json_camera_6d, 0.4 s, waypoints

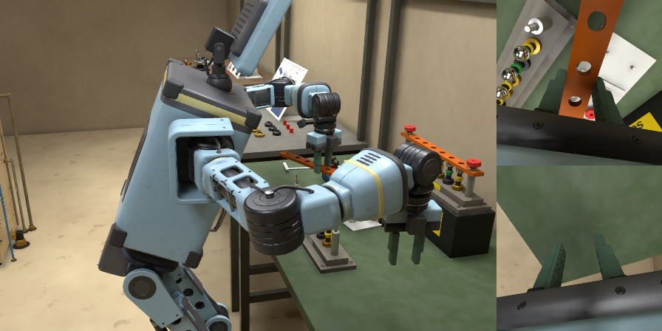R 323 190 1045, 0 93 36, 100 -3 7, 38. L 236 8 1609, 0 93 36, 79 -22 58, 34. Base. Camera 731, 0 -93 -36
{"right": {"position": [0.323, 0.190, 1.045], "rotation": [-0.072, -0.360, 0.930, 0.997, -0.028, 0.067], "gripper": 0.038}, "left": {"position": [0.236, 0.008, 1.609], "rotation": [-0.616, -0.284, 0.734, 0.787, -0.221, 0.575], "gripper": 0.034}, "base": [0.000, 0.000, 0.000]}

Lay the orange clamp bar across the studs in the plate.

{"right": {"position": [0.323, 0.191, 1.045], "rotation": [-0.072, -0.362, 0.929, 0.997, -0.029, 0.067], "gripper": 0.038}, "left": {"position": [0.221, 0.061, 1.457], "rotation": [-0.239, -0.349, 0.906, 0.971, -0.087, 0.223], "gripper": 0.000}, "base": [0.000, 0.000, 0.000]}
